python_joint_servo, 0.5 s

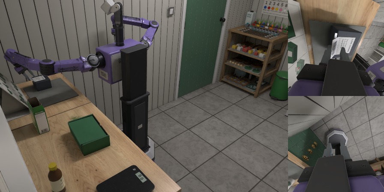R joints 132 63 77 121 -16 -127 129, 383 -232 221, 0 -1 -100, -42 -91 1, 28. L joints 138 81 43 70 -17 -127 26, 433 558 112, -6 -40 -91, -12 -91 41, 31. Torso joints 706. Base. Camera -1282 1025 904, 62 -59 -52, -69 -72 1
right.servo_j([2.300, 1.107, 1.341, 2.110, -0.285, -2.225, 2.246])
right.gripper.move(0.028)
left.servo_j([2.402, 1.420, 0.755, 1.214, -0.292, -2.213, 0.453])
left.gripper.move(0.031)
torso.move(0.706)
base.move(0.000, 0.000, 0.000)

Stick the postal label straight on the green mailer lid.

left.servo_j([2.409, 1.414, 0.755, 1.205, -0.280, -2.230, 0.461])
left.gripper.move(0.013)
base.move(0.000, 0.000, -0.001)
